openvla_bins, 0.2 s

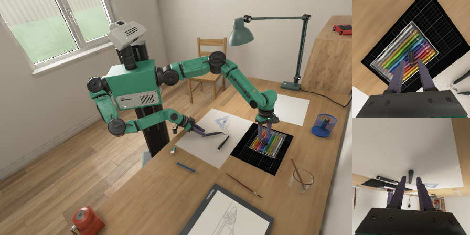R 161 88 1040, 80 43 42, -9 -61 79, 28. L 461 105 925, 17 86 48, -97 23 -7, 34. Camera 1499, -14 -78 -61

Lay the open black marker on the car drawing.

115 110 112 128 128 128 189 124 106 113 128 128 128 190
